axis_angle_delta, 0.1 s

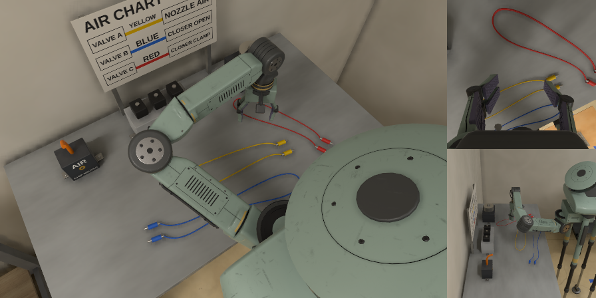R 583 -203 976, 0 0 -100, -62 -78 0, 84. Base. Camera 154 213 1779, 41 -28 -87, -56 -83 1

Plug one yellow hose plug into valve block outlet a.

position: -2.2 -1.3 -0.9; rotation: 0.00 0.00 -1.00 26.0; gripper: 4.9
base: 0.0 0.0 0.0
